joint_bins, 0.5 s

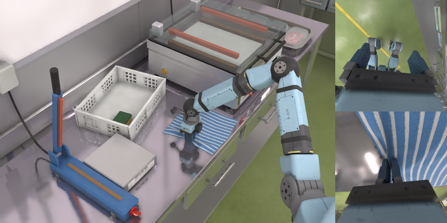R joints 9 127 -49 104 125 -52 23, 327 -748 864, 0 0 -100, -65 -76 0, 8. L joints 89 9 -65 86 87 -115 76, 575 -13 1031, 0 0 -100, 0 -100 0, 94. Torso joints 120. Camera 609 420 2071, -11 -74 -66, -99 15 1

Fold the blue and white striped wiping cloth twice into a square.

127 128 129 128 127 128 129 0 128 128 128 128 128 128 128 255 128
